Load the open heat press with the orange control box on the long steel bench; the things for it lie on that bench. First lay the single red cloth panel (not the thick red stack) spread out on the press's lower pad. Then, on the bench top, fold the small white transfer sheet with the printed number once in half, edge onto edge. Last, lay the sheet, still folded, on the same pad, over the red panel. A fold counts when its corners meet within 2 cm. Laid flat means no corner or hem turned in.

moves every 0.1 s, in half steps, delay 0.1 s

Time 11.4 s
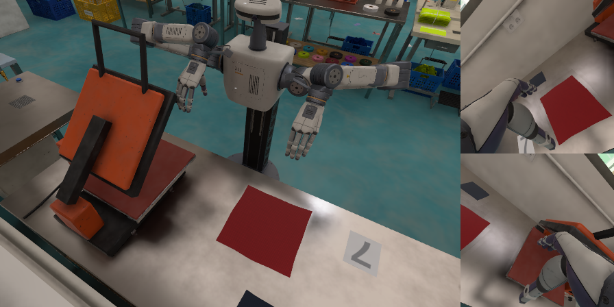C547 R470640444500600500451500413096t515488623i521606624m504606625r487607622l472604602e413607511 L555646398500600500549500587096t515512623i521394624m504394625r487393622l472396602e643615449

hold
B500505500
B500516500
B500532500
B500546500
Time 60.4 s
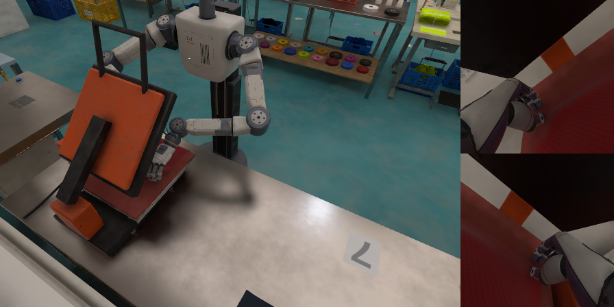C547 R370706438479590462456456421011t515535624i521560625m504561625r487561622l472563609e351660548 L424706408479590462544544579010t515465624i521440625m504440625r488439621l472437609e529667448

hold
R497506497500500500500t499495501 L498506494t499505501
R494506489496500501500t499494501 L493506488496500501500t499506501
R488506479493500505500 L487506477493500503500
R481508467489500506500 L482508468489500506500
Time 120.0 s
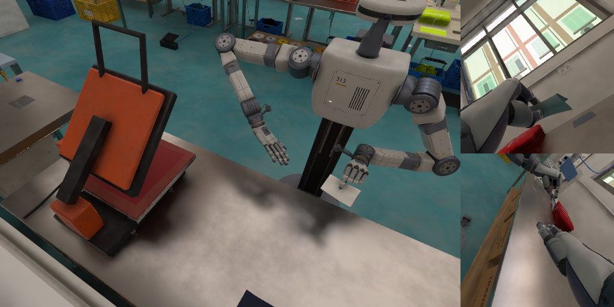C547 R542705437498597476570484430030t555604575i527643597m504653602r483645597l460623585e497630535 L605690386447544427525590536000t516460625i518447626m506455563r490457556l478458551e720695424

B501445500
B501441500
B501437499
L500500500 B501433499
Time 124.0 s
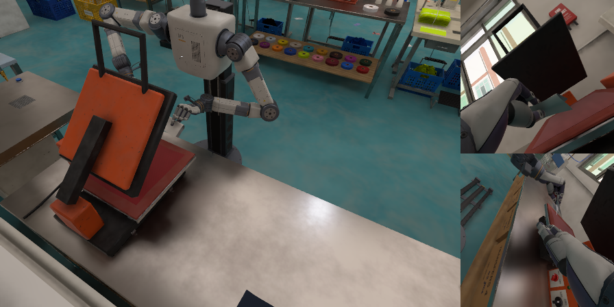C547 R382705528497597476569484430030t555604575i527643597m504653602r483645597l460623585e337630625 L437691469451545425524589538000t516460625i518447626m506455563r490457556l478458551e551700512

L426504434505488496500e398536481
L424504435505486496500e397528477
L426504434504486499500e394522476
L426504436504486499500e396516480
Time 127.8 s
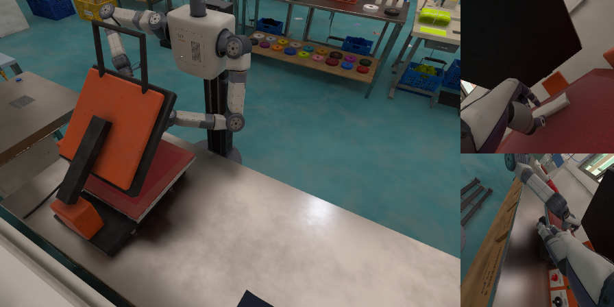C547 R382705528497597476569484430030t555604575i527643597m504653602r483645597l460623585e337630625 L405703437470564429525577559010t515471624i515436625m507456574r490460566l478461559e507707498

L514494527
hold
L500500500
hold
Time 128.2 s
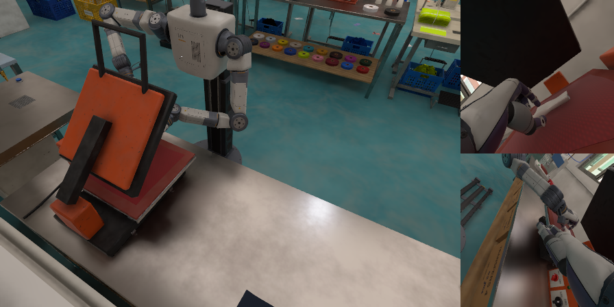C547 R382705528497597476569484430030t555604575i527643597m504653602r483645597l460623585e337630625 L409702443470564430525577559010t515471624i515436625m507456574r490460566l478461559e511708501

L500500500
hold
L502494493502502499500
L504488483504504499500
L507480469507504497500
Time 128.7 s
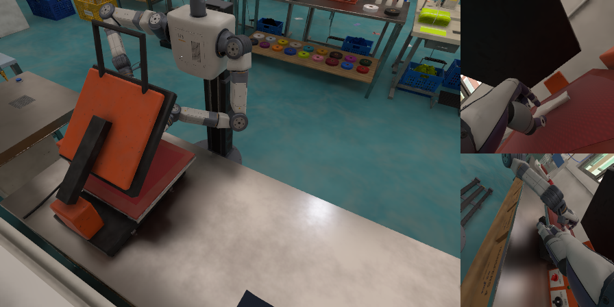C547 R382705528497597476569484430030t555604575i527643597m504653602r483645597l460623585e337630625 L409702443470565430526576559010t515471624i515436625m507456574r490460566l478461559e511708501

L510476458509506496500
L510478449511504496500
L506486444513502495500
L505498445512500493500
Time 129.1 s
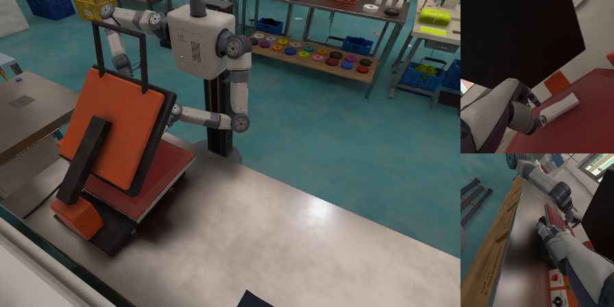C547 R382705528497597476569484430030t555604575i527643597m504653602r483645597l460623585e337630625 L410698435469569435529572563010t515471624i515436625m507456574r490460566l478461559e512706495

L503508445512500493500
L501520459509500496500
L500528478506500498500e504494488
L500530496
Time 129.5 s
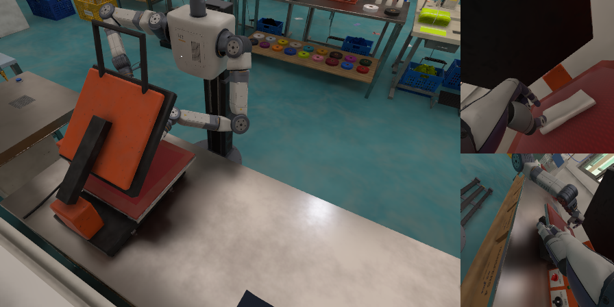C547 R382705528497597476569484430030t555604575i527643597m504653602r483645597l460623585e337630625 L411699425472575441532566568010t515471624i515436625m507456574r490460566l478461559e511703489

L500524500502500499500
L501520502
hold
Lt500503501
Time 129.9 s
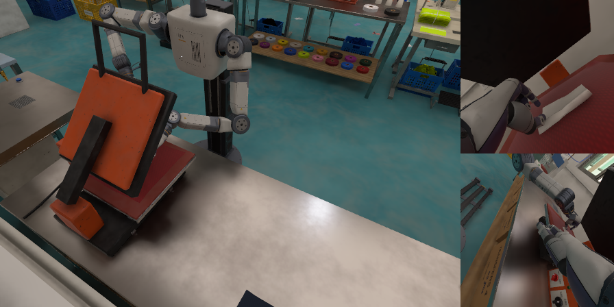C547 R382705528497597476569484430030t555604575i527643597m504653602r483645597l460623585e337630625 L411704424472577442533564569008t515469624i515436625m507456574r490460566l478461559e512703489

hold
Lt500503501
Lt500504501
L500504500
hold
L500506500
Lt500505501
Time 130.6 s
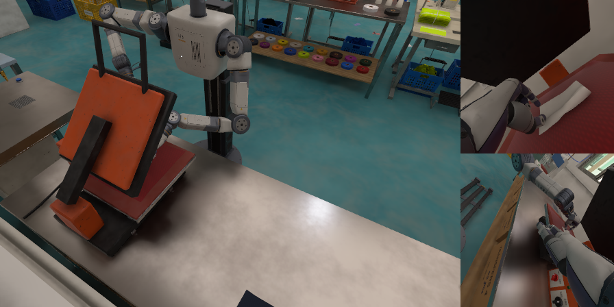C547 R382705528497597476569484430030t555604575i527643597m504653602r483645597l460623585e337630625 L411704425472576442532564569008t515469624i515436625m507456574r490460566l478461559e512703489

hold
hold
Lt500506501
L499506498t499507501
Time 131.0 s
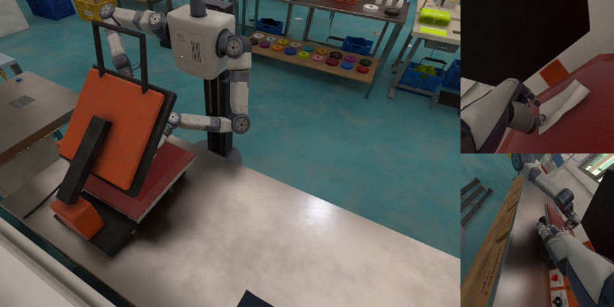C547 R382705528497597476569484430030t555604575i527643597m504653602r483645597l460623585e337630625 L411704425472576442532564569008t515469624i515436625m507456574r490460566l478461559e512703489

hold
hold
L500506500
Lt500507501
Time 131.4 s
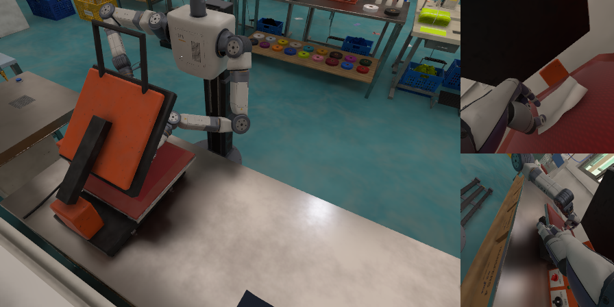C547 R382705528497597476569484430030t555604575i527643597m504653602r483645597l460623585e337630625 L411705425472576442532564569009t515470624i515436625m507456574r490460566l478461559e512703489

hold
hold
L500498500
L502488499t500508501
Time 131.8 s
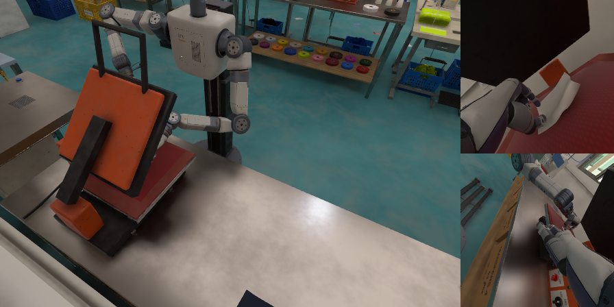C547 R382705528497597476569484430030t555604575i527643597m504653602r483645597l460623585e337630625 L411705425472576442532565569009t515470624i515436625m507456574r490460566l478461559e512703489

L504474499
L508464499499502498500
L520458503t500497500
L534462506500504500500t500494499
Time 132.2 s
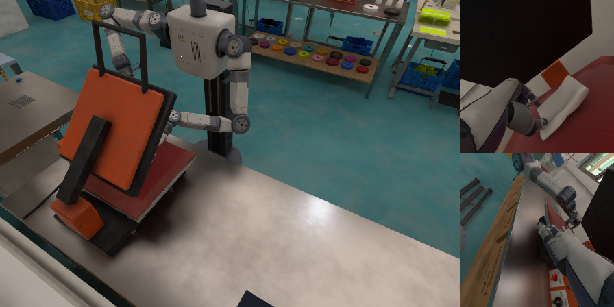C547 R382705528497597476569484430030t555604575i527643597m504653602r483645597l460623585e337630625 L412700425472577442533564569016t515477625i515436625m507456574r490460566l478461559e512702488

L550474507500510500500
L561488502502514499500
L567494502502514499500e593474486
L567494502500516500500t500499500
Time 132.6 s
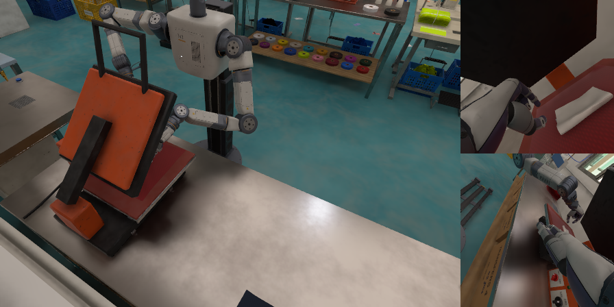C547 R382705528497597476569484430030t555604575i527643597m504653602r483645597l460623585e337630625 L419695426470577443536564568011t515472624i515436625m507456574r490460566l478461559e522700486

L566492505500516500500
L563494504500516500500
L555494503500512500500
L541498501500510500500
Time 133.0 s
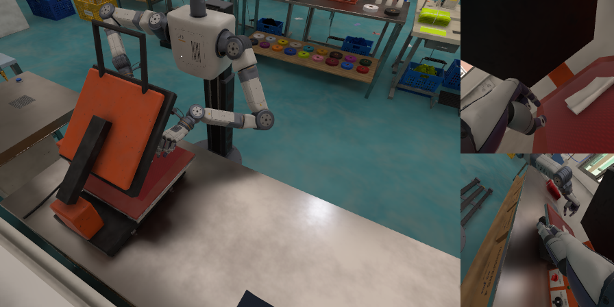C547 R382705528497597476569484430030t555604575i527643597m504653602r483645597l460623585e337630625 L433694426464577447544564563010t515471624i515436625m507456574r490460566l478461559e541693484

L522498502
L508500499
hold
hold
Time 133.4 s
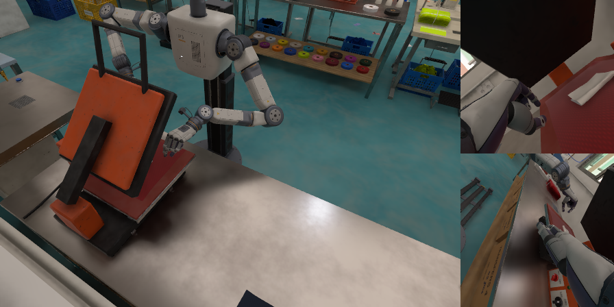C547 R382705528497597476569484430030t555604575i527643597m504653602r483645597l460623585e337630625 L439693427461577449547564561010t515471624i515436625m507456574r490460566l478461559e549689485

hold
R500498489 L496500506
R497496475498500501500 L491500510499498503500
R494492457497500503500 L485502516497496503500
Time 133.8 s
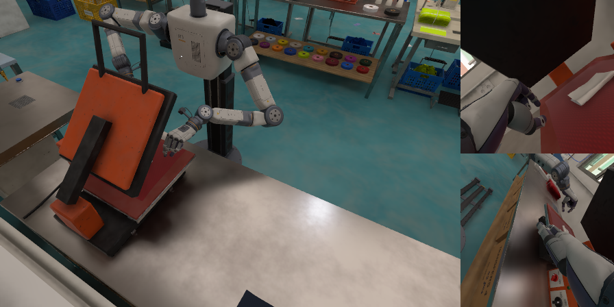C547 R382705527497597476569484430030t555604575i527643597m504653602r483645597l460623585e337631625 L439693427461577449547564561010t515471624i515436625m507456574r490460566l478461559e549689485

R491490443497500503500 L480504521497494503500
R489486427495500504500 L472502528495492504500e463532521
R488484413493500505500 L465502533495490504500
R487482404493498505500 L462504536493490505500
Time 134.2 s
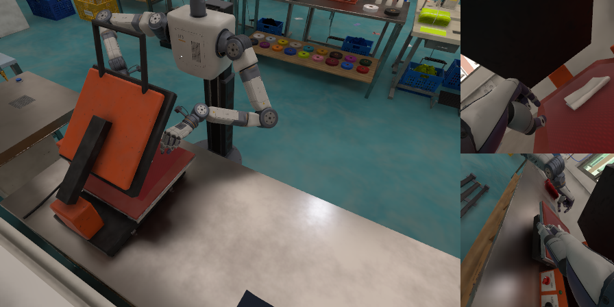C547 R380703514495596473570484430030t555604575i527643597m504653602r483645597l460623585e334636616 L434693432462574445542567561010t515471624i515436625m507456574r490460566l478461559e544694488

R489484404493498505500 L464504535493490503500
R489490404493500505500 L463504533493490503500
R491494403493500505500 L461504532493490505500
R489502404e495524414 L459506528495492504500
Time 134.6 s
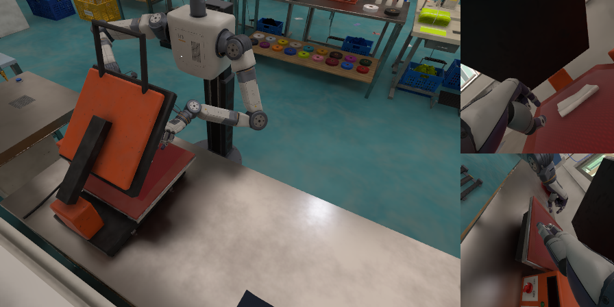C547 R377700495492595469571483431030t555604575i527643597m504653602r483645597l460623585e330643600 L427694438464571439536571561010t515471624i515436625m507456574r490460566l478461559e533702495

R491506403496498501500e499520413 L456506525495494504500
R491514403498498501500 L454506520493494505500
R493518404 L453510518493494503500e450514519
R491522405498498501500 L454510515494494502500e452510514
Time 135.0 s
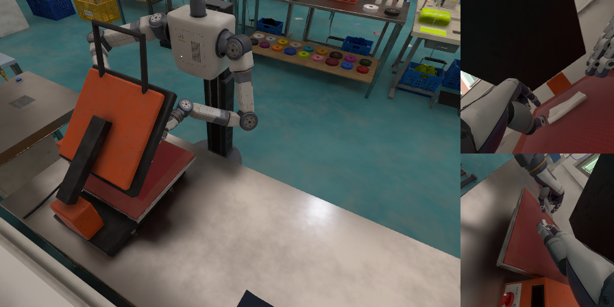C547 R376702475492594468572483432030t555604575i527643597m504653602r483645597l460623585e330648583 L418695443465567435531574559010t515471624i515436625m507456574r490460566l478461559e523707501

R493522409498496501500 L454508513494496502500
R494522419 L459508511495496504500
R496516433 L465506509e469500497
R497512452 L475504507496498501500e481496484
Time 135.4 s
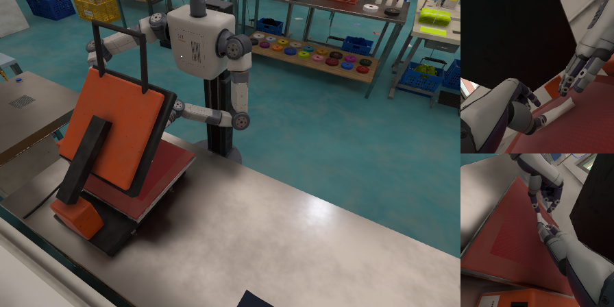C547 R374706458493594468573483434030t555604575i527643597m504653602r483645597l460623585e334652566 L410697445466564431528577558010t515471624i515436625m507456574r490460566l478461559e513709504

R498508467 L484502504496498501500e488494479
R499504481 L493502503e495496487
hold
R500500500 L500500500
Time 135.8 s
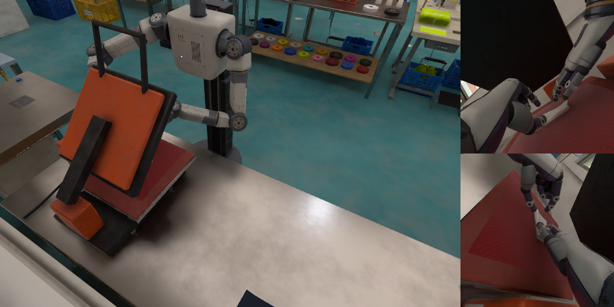C547 R374708452492594467573483434030t555604575i527643597m504653602r483645597l460623585e336654559 L407697446466563430527578557010t515471624i515436625m507456574r490460566l478461559e510708502

hold
hold
hold
R498510501500498500500
R496518501
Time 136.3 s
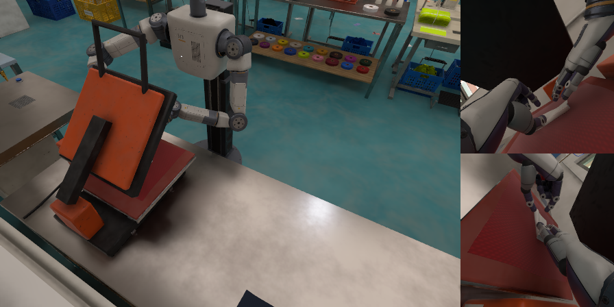C547 R374708452492594467573483434030t555604575i527643597m504653602r483645597l460623585e336654559 L407697446466563430527578557010t515471624i515436625m507456574r490460566l478461559e510708501

R496524501
R499520503
R501518504
R503514503
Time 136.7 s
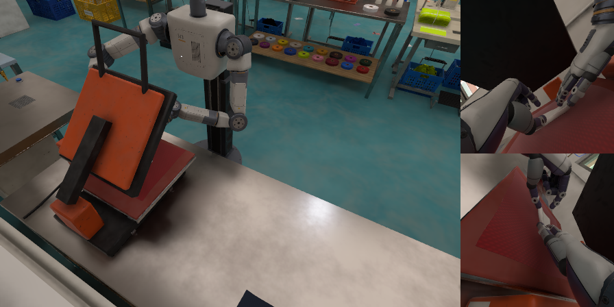C547 R373712452493594467574483434030t555604575i527643597m504653602r483645597l460623585e337656560 L407697446466563430527578557010t515471624i515436625m507456574r490460566l478461559e510708501

R501512504
R503510503
hold
hold
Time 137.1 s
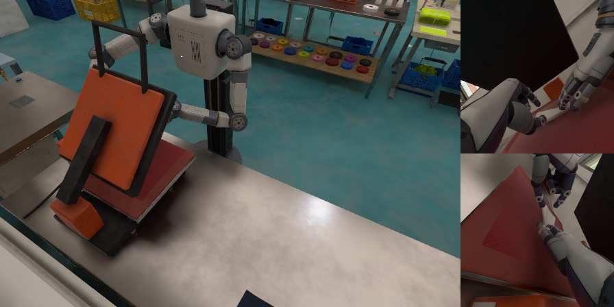C547 R374714453493594467574483435030t555604575i527643597m504653602r483645597l460623585e337657560 L407697446466563430527578557010t515471624i515436625m507456574r490460566l478461559e510708501

R500500500
hold
hold
R498504501
R498508501
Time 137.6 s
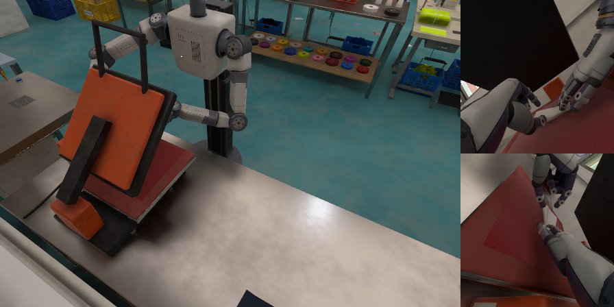C547 R374714453493594467574483435030t555604575i527643597m504653602r483645597l460623585e337657560 L407697446466563430527578557010t515471624i515436625m507456574r490460566l478461559e510708501

R499510498
R499508498
R499504498501500502500
hold
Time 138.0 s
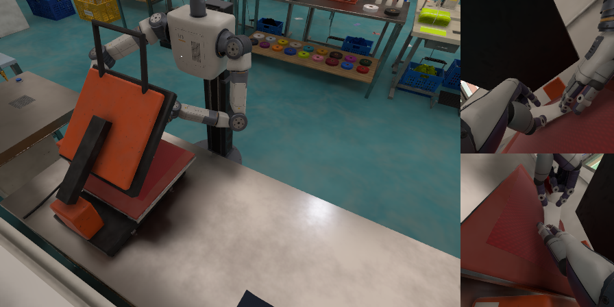C547 R374716453493594467574483435030t555604575i527643597m504653602r483645597l460623585e338658560 L407697446466563430527578557010t515471624i515436625m507456574r490460566l478461559e510708501

hold
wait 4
R502500499
hold
hold
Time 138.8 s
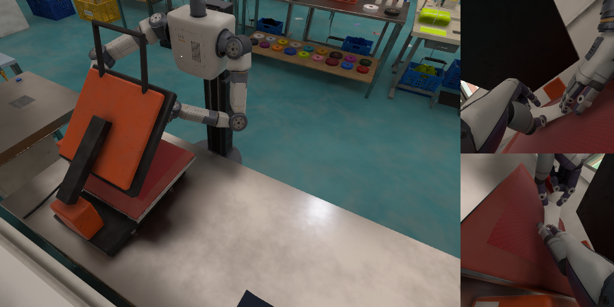C547 R374716453492594467574484434030t555604575i527643597m504653602r483645597l460623585e338658560 L407697446466563430527578557010t515471624i515436625m507456574r490460566l478461559e510708501

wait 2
R500502500
R500504500
R500508500
R500508500
R500508500
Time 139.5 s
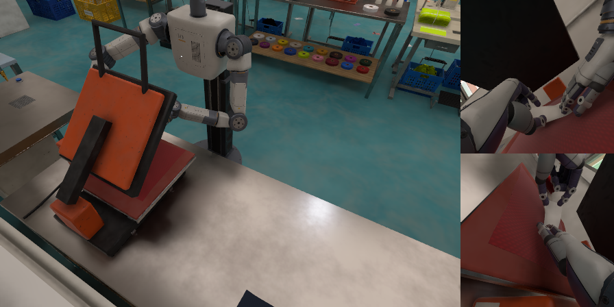C547 R374717453492594467574484435030t555604575i527643597m504653602r483645597l460623585e338658560 L407697446466563430527578557010t515471624i515436625m507456574r490460566l478461559e510708501

hold
hold
hold
Ri501499502
R498504501
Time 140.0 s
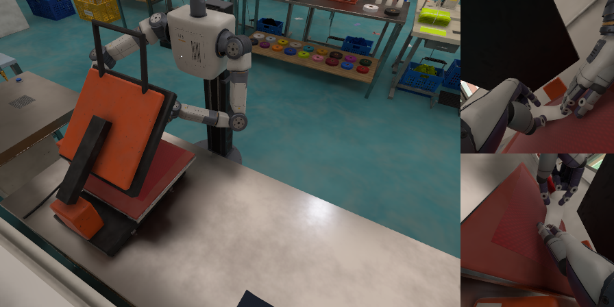C547 R374718453492594467574483435030t555604575i526644595m504653602r483645597l460623585e338659560 L407697446466563430527578557010t515471624i515436625m507456574r490460566l478461559e510708501

R500506500
R500508500i501497503
hold
Ri502496504m501500500
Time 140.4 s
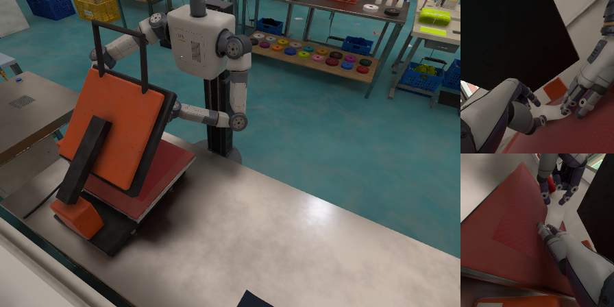C547 R374718453493594467574483435031t555604575i526645595m504653602r483645597l460623585e338659560 L407697446466563430527578557010t515471624i515436625m507456574r490460566l478461559e510708501

Ri502496505
hold
Ri502495506
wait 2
R498508501i502494506
R498510501
Ri502494506
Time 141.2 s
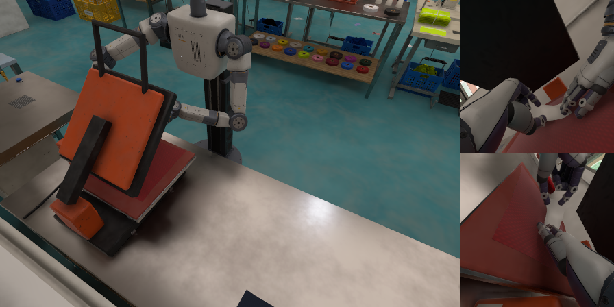C547 R374718453493594466573482435030t555604575i526645595m504654602r483645597l460623585e338660560 L407697446466563430527578557010t515471624i515436625m507456574r490460566l478461559e510708501

Ri502494507
Ri502493508
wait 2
Ri502492508
R498510501i502492509 L499500496
L494502490
L486504480
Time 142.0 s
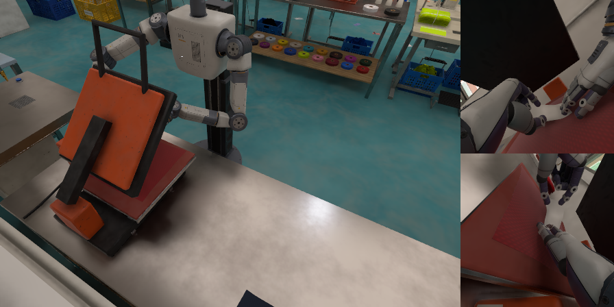C547 R374718453494594466573481435030t555604575i526644595m505654602r483645597l460623585e338660560 L407697446466563430527578557010t515471624i515436625m507456574r490460566l478461559e510708501

Ri502492509 L477506468498500501500
Ri503491509 L472508461
L471512458496500501500
L475516463
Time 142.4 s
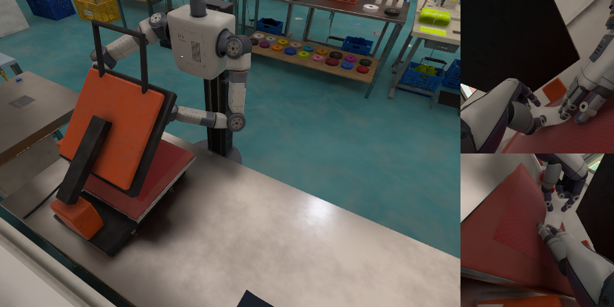C547 R374718453494594466573481435030t555604575i526644596m505654602r483645597l460623585e338660560 L403698441466562429526579556010t515471624i515436625m507456574r490460566l478461559e507707499

L483524472
L490526485
Ri502491509 L495526493
L499518496
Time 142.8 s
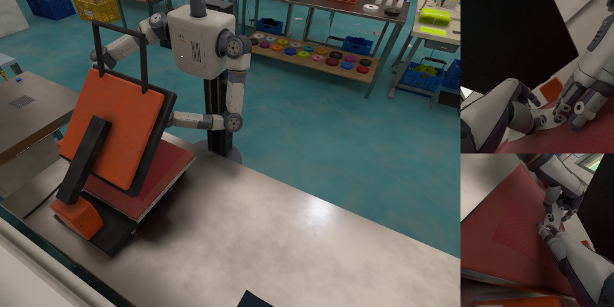C547 R374718453494594466573481435030t555604575i527644596m505654602r483645597l460623585e338660560 L399702435466561428526579555010t515471624i515436625m507456574r490460566l478461559e504707497

L499510498
Ri503491509
hold
Ri503490509
Lt500501501
Lt500502501
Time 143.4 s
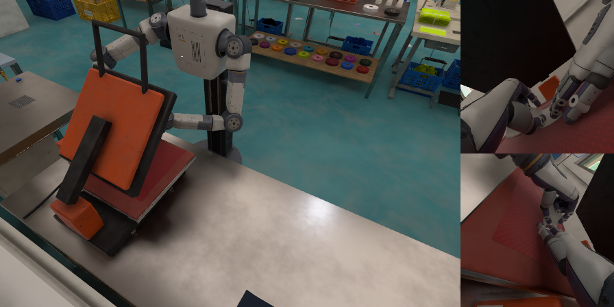C547 R374718453494594466573481435030t555604575i527644596m505654602r483645597l460623585e338660560 L399704435466561428526579555009t515470624i515436625m507456574r490460566l478461559e504707498

hold
L499504496
hold
Ri503491510 L499504496
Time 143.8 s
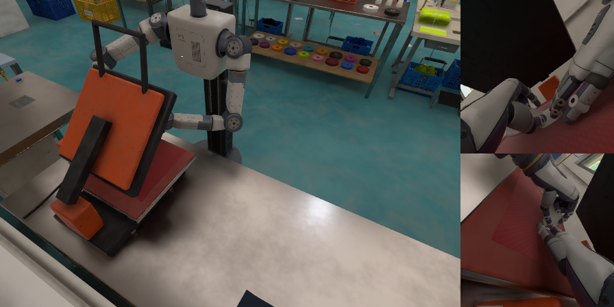C547 R374718453494594466573481435030t555604575i527643596m505654602r483645597l460623585e338660560 L399704435466561428526579555009t515470625i515436625m507456574r490460566l478461559e504707498

Lt499502500
Lt499503500
hold
L502504495
L509504495498498501500
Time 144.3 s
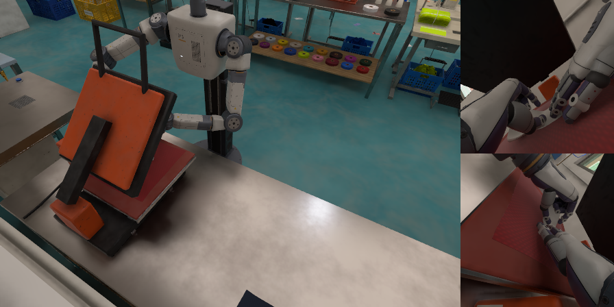C547 R374718453494594466573481435030t555604575i527644597m505654602r483645597l460623585e338660560 L399704435466561428526579555009t515470624i515436625m507456574r490460566l478461559e504707497

L516504492
L524504491
L530504489t497504501
Ri503490509 L530504489
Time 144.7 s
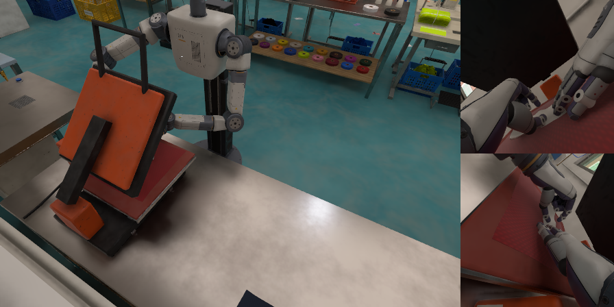C547 R374718453494594466573481435030t555604575i527644597m505654602r483645597l460623585e338660560 L402704434466560428525580555009t517469624i515436625m507456574r490460566l478461559e506707498

L530504489t496505501
L530504489
L531504490t495505500
L531504490
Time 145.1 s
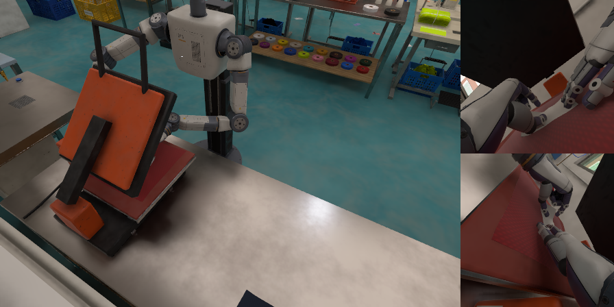C547 R374718453494594466573481435030t555604575i527643596m505654602r483645597l460623585e338660560 L408704432466560428525580555008t517469624i515436625m507456574r490460566l478461559e511707497

L527504492
Ri503490510 L523504493t496506501
L517506494
L513504495
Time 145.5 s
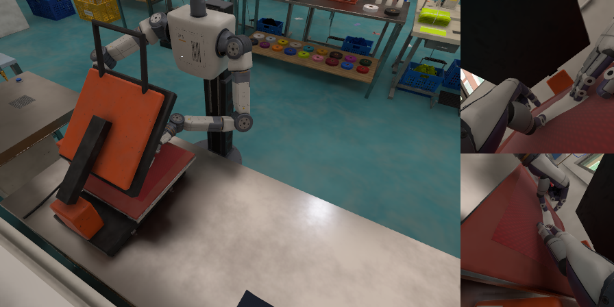C547 R374718453494594466573481435030t555604575i527643596m505654602r483645597l460623585e338660560 L413704431466560428525580555009t515469624i515436625m507456574r490460566l478461559e516707497

L509504495t496507501
hold
Ri502490510
L501506497t496507501
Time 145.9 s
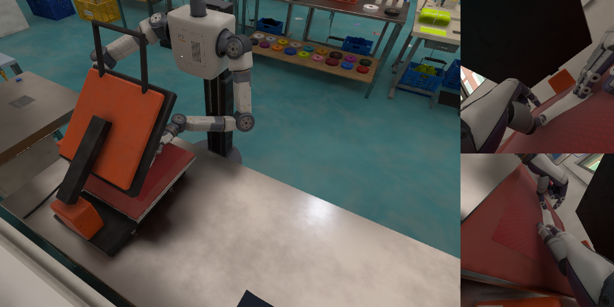C547 R374718453494594466573481435030t555604575i527644596m505654602r483645597l460623585e338660560 L415704431466560428525580554009t515470624i515436625m507456574r490460566l478461559e518706497

hold
L503506497t496508501
L506506498
L508506499
Ri502490511 L511508500
L511508500t495509502
